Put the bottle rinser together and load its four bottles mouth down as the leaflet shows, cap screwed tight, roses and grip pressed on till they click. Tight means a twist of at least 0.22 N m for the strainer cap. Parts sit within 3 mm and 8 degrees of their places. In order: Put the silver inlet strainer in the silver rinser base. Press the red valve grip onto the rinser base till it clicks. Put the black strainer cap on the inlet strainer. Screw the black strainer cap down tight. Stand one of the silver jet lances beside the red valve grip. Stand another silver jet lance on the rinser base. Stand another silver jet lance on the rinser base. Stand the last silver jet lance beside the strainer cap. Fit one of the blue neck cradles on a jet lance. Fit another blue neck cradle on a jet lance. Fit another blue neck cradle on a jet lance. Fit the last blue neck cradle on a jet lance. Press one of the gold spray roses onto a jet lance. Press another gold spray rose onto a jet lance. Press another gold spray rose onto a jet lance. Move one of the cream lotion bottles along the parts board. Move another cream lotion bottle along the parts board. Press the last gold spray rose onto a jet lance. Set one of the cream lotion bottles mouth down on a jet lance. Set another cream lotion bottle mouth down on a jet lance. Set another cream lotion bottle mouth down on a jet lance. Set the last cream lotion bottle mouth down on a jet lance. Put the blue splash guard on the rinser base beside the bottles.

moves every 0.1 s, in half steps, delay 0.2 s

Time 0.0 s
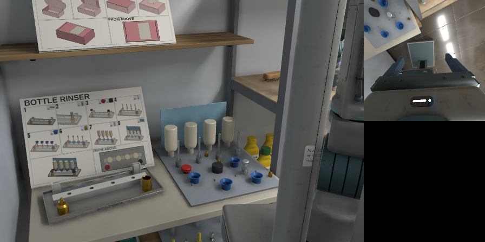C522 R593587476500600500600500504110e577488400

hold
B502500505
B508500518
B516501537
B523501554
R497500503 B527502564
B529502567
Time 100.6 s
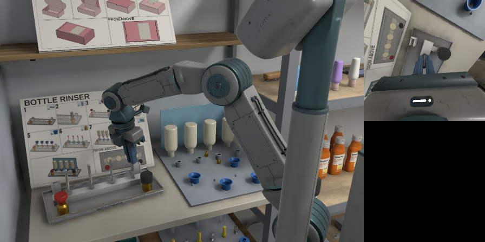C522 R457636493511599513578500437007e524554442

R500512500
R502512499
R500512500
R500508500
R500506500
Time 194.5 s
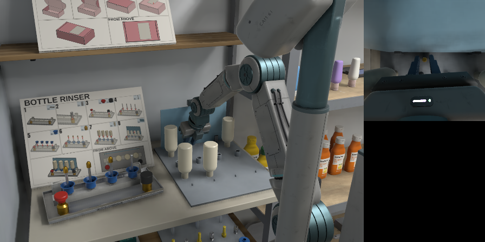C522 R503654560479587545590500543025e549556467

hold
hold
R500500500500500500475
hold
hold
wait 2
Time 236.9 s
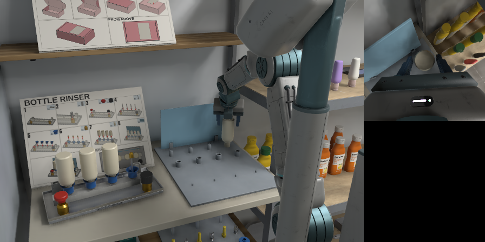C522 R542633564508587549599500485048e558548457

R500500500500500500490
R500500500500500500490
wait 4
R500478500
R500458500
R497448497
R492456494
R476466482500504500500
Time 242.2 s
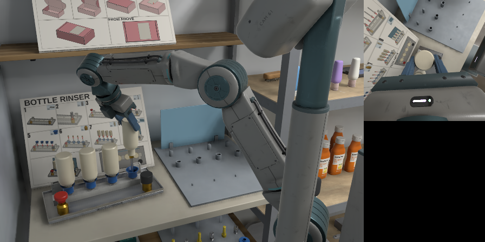C522 R458605493531587539578500438046e521554438

R500548500
R501548498e500502508
R501548498
R500546500
R500540500
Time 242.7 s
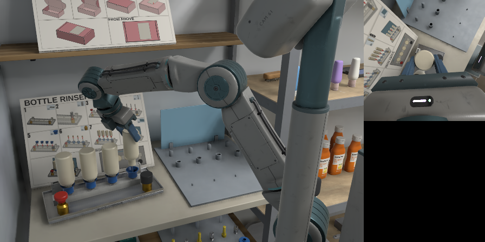C522 R458615493531586539578500438046e521554438

R500534500
R502518499
R500506500
hold
hold
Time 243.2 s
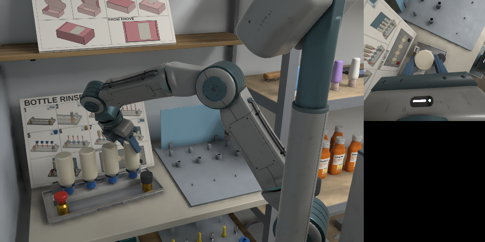C522 R458623493531587539578500438046e520555439

R500500500500500500517
hold
hold
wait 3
R500474500
R502448499
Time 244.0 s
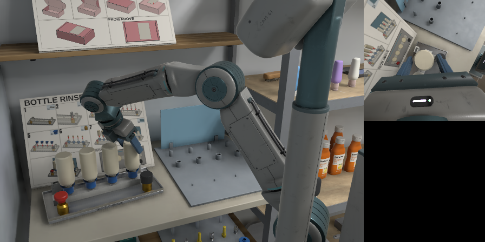C522 R458623493531587539578500438063e520555439

R506444498499500504500
R514458498496502509500
R534476495490506522500
R554486491483512536500
R572488490479516550500
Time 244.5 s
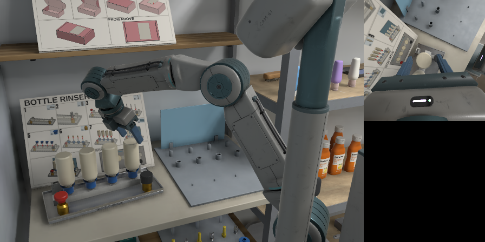C522 R459614493529588538578502437063e524552438

R580488490475518557500
R583488499473518558500
R577494516472516556500
R567504539472512547500
R562510557472510541500
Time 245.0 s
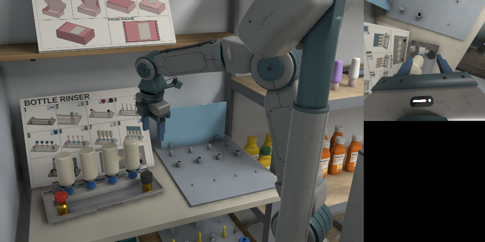C522 R477610491492598518564519425063e552540429

R554514574473508537500
R552518581473506537500
R549520586472504535500
R550520588474504534500
R548516588474506532500
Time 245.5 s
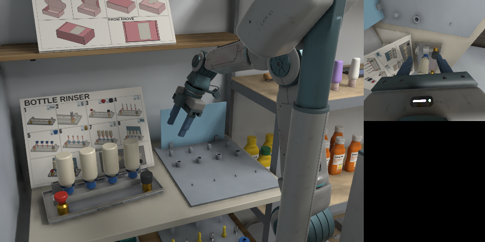C522 R493613506456590496549520415063e559540433

R543510586472506533500
R528500584473504530500
R512490578475504528500
R494480573477504521500
R481474572480504516500
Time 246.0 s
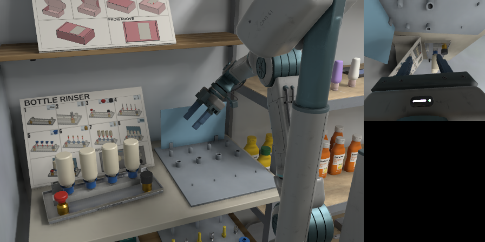C522 R504616530431570479540511409063e558549459

R472478570484504511500
R470486571490502507500
R470492569495502505500
R472496564
R476498555
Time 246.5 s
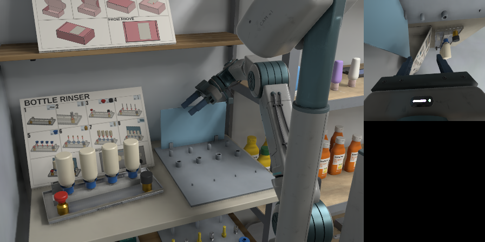C522 R500610549423556470536501407063e557565480

R480500545
R489500526
hold
R500498500
hold
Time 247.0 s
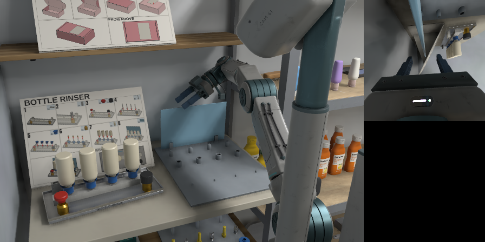C522 R494610562422555470536501407063e554579492

hold
hold
R501512498500500500462
R501524498
R502526499
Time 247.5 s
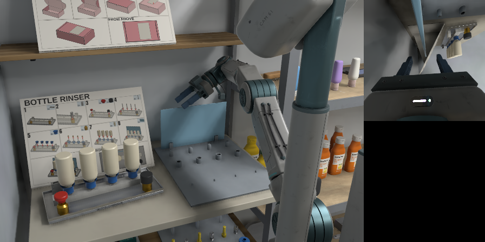C522 R494610562421554471536501407063e554579492

R500520500
R500512500
R500504500
hold
hold
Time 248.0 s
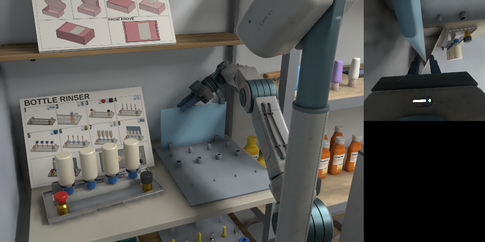C522 R494615562421554471536501407025e554579492

R500500500500498500474
hold
hold
hold
hold
hold
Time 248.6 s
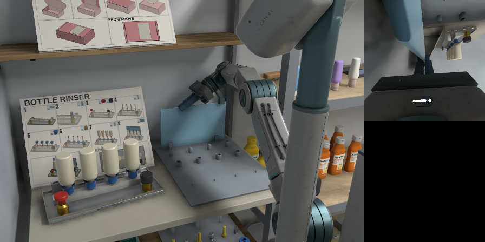C522 R494615562422554470536501407003e554580493

R500484500
R500470500
R499462498
R501462496
R505466482497498505500
R510472462494496510500
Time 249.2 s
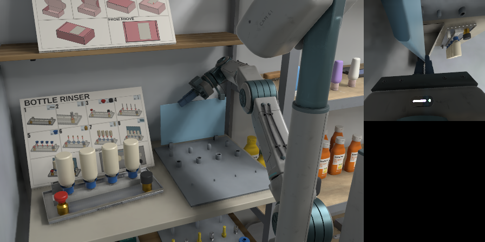C522 R494610562422554470536501407003e555580493

R512472440494494514500
R511468422492492517500
R504470412494492516500
R495478410495492512500
R479486412497492505500
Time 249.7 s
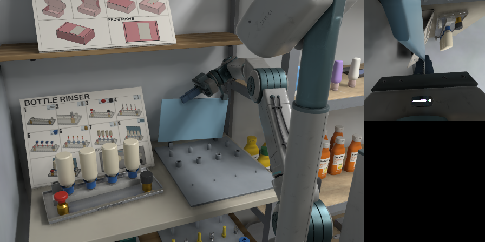C522 R496602548417543464540500408003e558569484

R466494418500492500500
R452498426501494498500
R443500431501496496500
R436502437503498495500
R432502444503500495500
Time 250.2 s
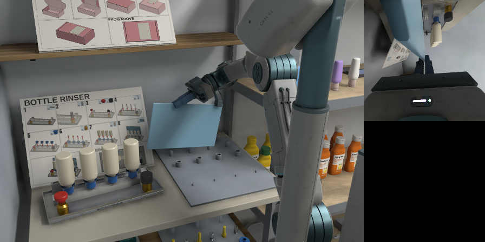C522 R488600526418539459545501411003e558556469

R428500450502500493500
R424500453502500493500
R423500455504500493500
R424500459505502495500
R422498460503502495500
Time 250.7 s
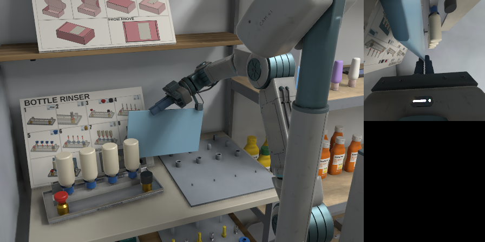C522 R469600512420545459546500411003e553551460

R422496458503502495500
R420496460503502495500e466500483
R420496460503500495500
R420498460503500495500
R421498462503500495500
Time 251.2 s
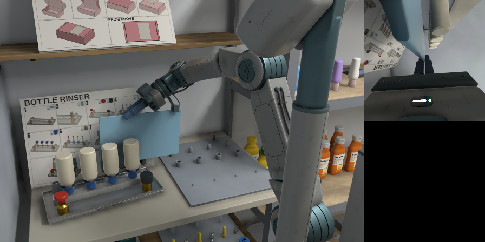C522 R449600501422550461545500411003e546550455

R423500462503500495500
R421502462
R423504464501500498500
R426506467
R438506472502500499500
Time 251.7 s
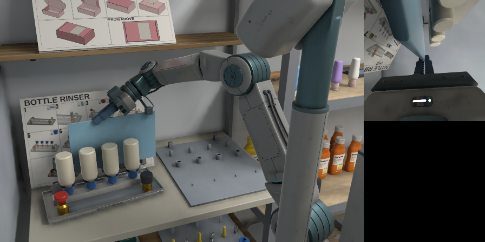C522 R428600490425553462545500411003e536552454

R454504478
R476500488
R493500496
hold
hold
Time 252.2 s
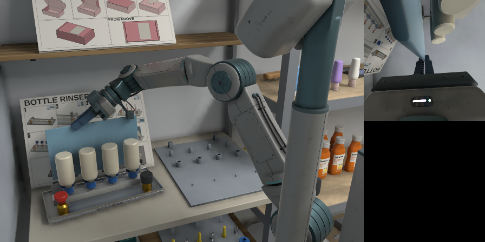C522 R415602485425554462545501411003e529556454

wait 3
R501502502501500498500
R501506502501500496500
R499510502500500494500
R498510501500500494500
R496510499
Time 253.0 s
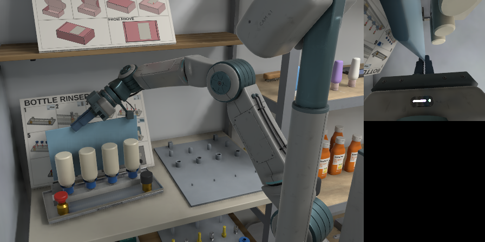C522 R415603485426556462545500411003e528556454

R495508497501500496500
R495508495
R493506496501500498500
R493502496
R491500496
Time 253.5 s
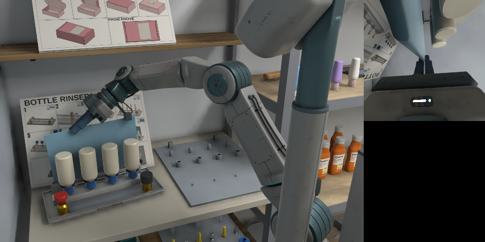C522 R414605484428558463545499411003e526558454

R490498494
hold
hold
hold
R499500498
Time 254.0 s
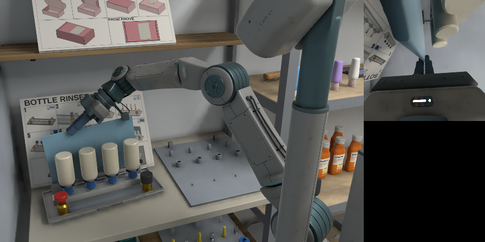C522 R412606484429560463545499411003e524559454

R502502499499500504500
R507504502498500507500
R507504504496500507500
R507504504
R507502502499500504500
R504502501499500502500
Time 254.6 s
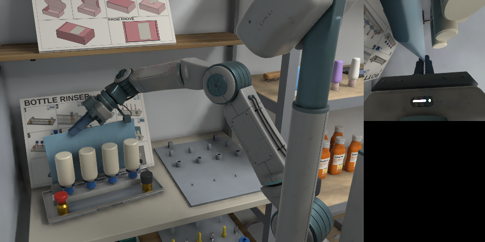C522 R413607484427557462545499411003e526558455

hold
R500500500
hold
hold
R502504499
R502508499
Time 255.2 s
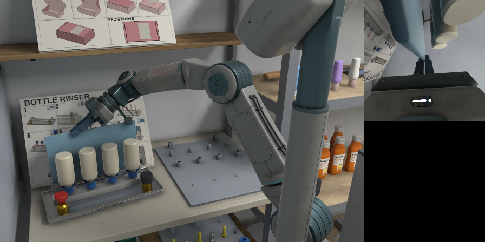C522 R414607485426555462546499411003e527558456

R502512501
R502512501
R502510501
R502510499
R500510500
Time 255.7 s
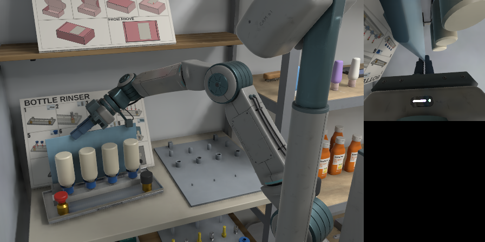C522 R414610485426555461546499411003e527558456

R500510500
R502510499
R502512499
R502512499
R500510500
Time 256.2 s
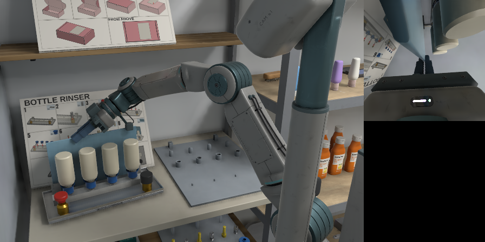C522 R414612485426555461546499411003e527559457

R500508500
R500508500
hold
R500500500
hold
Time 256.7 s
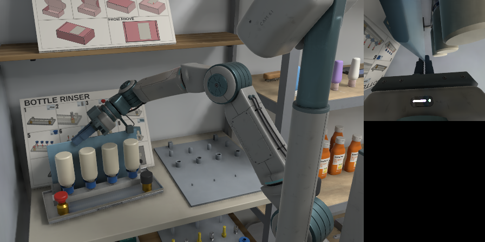C522 R414614485425554461546499411003e526559457

hold
hold
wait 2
R500500500500500500522
hold
hold
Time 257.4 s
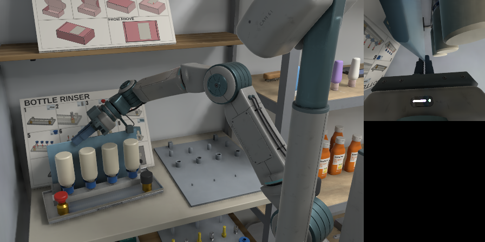C522 R414614485426554461546499411006e526559457

hold
hold
hold
hold
R500496500
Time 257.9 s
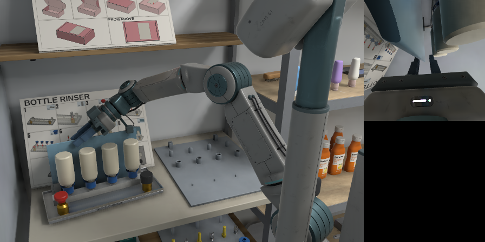C522 R414614485426554461546499411025e526559457

R500480500
R503462495
R507458481
R514462463
R522460440
